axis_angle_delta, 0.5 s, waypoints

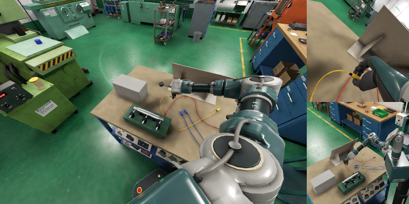R 490 -440 87, 0 1 -100, 64 -77 -1, 10, tips 15 34 125, 24 59 126, 6 60 125, -10 42 56, -22 42 51. Base. Head -30 52. Camera 116 -45 687, 53 -30 -79, -50 -87 0

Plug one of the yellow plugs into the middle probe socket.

position: 0.2 0.0 -0.1; rotation: -0.22 0.96 -0.19 0.2; gripper: 0.0; thumb: 0.1 1.2 -0.3; index: -0.1 -0.6 -0.2; middle: 0.0 -0.4 -0.2; ring: 0.0 0.0 0.0; little: 0.1 -0.1 0.0
base: 7.6 4.7 -0.1
head: 0.1 0.0
